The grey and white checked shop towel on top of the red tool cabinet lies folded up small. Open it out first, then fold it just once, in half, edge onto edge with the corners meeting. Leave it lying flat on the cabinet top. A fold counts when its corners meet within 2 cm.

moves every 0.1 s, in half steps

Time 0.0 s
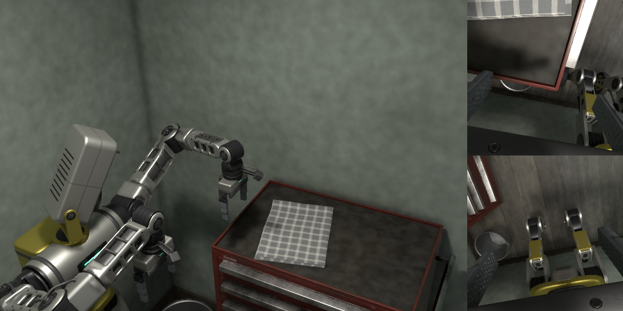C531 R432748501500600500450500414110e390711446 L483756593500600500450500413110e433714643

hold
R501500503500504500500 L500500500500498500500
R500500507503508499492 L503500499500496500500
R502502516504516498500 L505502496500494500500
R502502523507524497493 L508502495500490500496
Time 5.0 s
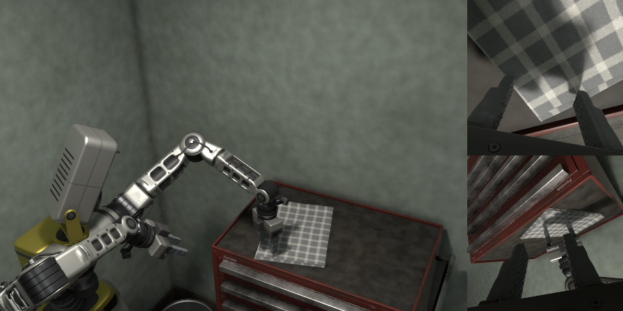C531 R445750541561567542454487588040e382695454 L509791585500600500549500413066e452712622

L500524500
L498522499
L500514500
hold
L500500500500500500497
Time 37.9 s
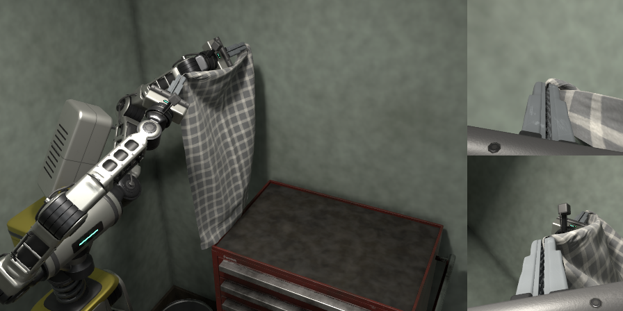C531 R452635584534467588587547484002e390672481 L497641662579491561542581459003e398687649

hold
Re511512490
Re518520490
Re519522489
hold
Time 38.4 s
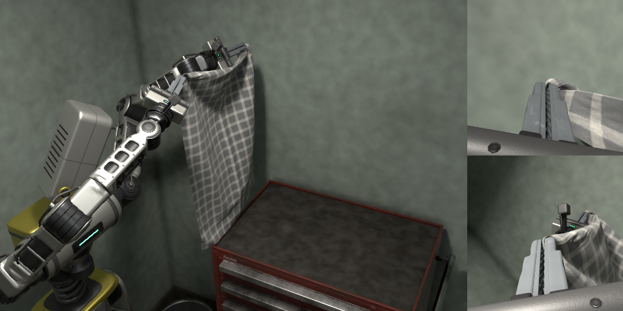C531 R452635584534467588587547484002e393675481 L497641662579491561542581459003e398688648

R511500498504502498500e528530497 L519504508503500499500
R527502503509506497500e549552505 L542506508503504499500
R549508501512512496500e554562516 L565510506502506501500
R562512497510514495500e545558522 L578516505501508503500
R565516492505516496500e530540524 L578524501500508504500
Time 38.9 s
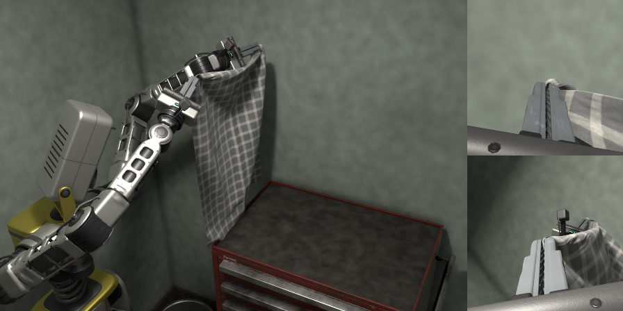C531 R463637585541461583586547480002e402685484 L510642662583493556538581455003e406687647

R568518487498516499500e515518521 L573536497498508506500
R570524481496518502500e506506516 L569546492498508506500
R566528476493518503500e502504508 L566552486500508504500
R563532469493516503500e503506502 L564552479501508503500
R559532464494516501500e506510499 L562550474502508501500
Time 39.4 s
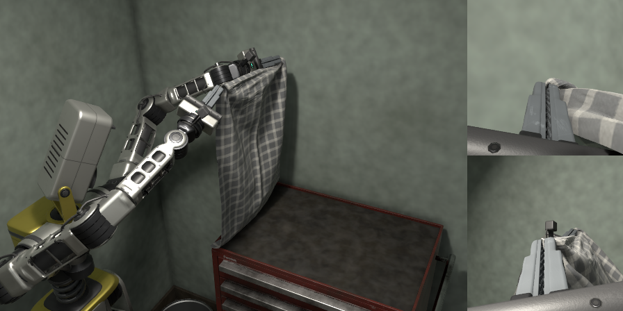C531 R480644580553466578581547465002e403686489 L527654658587497549530581451002e416688646

R560538463494516501500e508512495 L560550470503508499500
R560542463493516500500e508514498 L558550469503510499500
R555540467493516500500e508514498 L555548471502510501500
R549538468492514502500e508514498 L550544475500508500500
R545536467492512502500e508514498 L542540475500506500500
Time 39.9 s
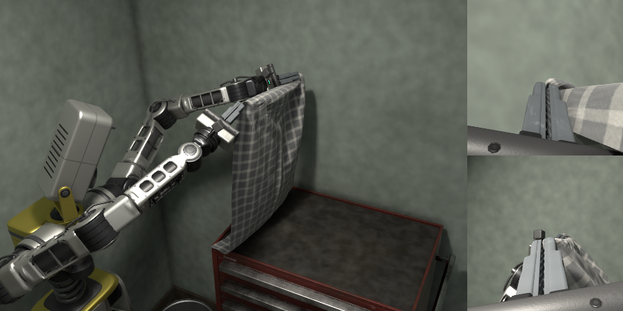C531 R493653572563471573576545453002e405689489 L541665649591496542527582449002e425691644

R542536468494512501500e508514495 L539540473501506503500
R538536467494512501500 L538540475501508503500
R536538466493512500500 L536540473499508502500
R534536465493510500500 L532538473498506503500
R532534466494510501500 L529536474500506504500
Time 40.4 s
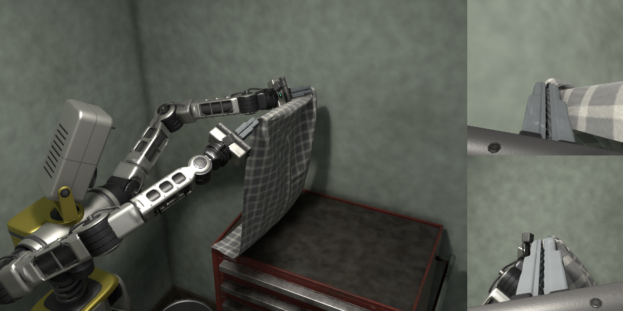C531 R503662565569476568571543444002e407692488 L550675642593499536522582446002e431693642

R521524475 L522526481
R510514488497504501500
hold
hold
hold
